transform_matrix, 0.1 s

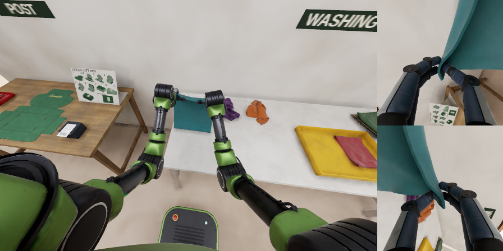R 758 -53 319, 92 -7 -38, 38 -2 93, 0, tips 0 -8 146, 12 6 148, -12 8 148. L 767 188 325, 92 -3 -38, -38 1 -92, 0, tips 0 10 146, 12 -6 148, -12 -8 148. Base. Head 8 52. Camera 109 11 861, 61 9 -79, 14 -99 0
right matrix: 0.070 0.378 0.923 0.758 0.998 -0.023 -0.066 -0.053 -0.003 0.926 -0.379 0.319; gripper: 0.000; thumb: 0.000 -0.008 0.146; index: 0.012 0.006 0.148; middle: -0.012 0.008 0.148
left matrix: -0.030 -0.385 0.923 0.767 -1.000 0.013 -0.028 0.188 -0.001 -0.923 -0.385 0.325; gripper: 0.000; thumb: 0.000 0.010 0.146; index: 0.012 -0.006 0.148; middle: -0.012 -0.008 0.148
base: 0.000 0.000 0.000
head: 0.140 0.907

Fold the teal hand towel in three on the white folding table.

right matrix: 0.070 0.373 0.925 0.773 0.998 -0.024 -0.066 -0.054 -0.002 0.928 -0.374 0.327; thumb: 0.000 0.008 0.138; index: 0.012 -0.009 0.142; middle: -0.012 -0.005 0.141
left matrix: -0.030 -0.378 0.926 0.779 -1.000 0.013 -0.027 0.189 -0.002 -0.926 -0.378 0.337; thumb: 0.000 -0.007 0.138; index: 0.012 0.008 0.141; middle: -0.012 0.007 0.141
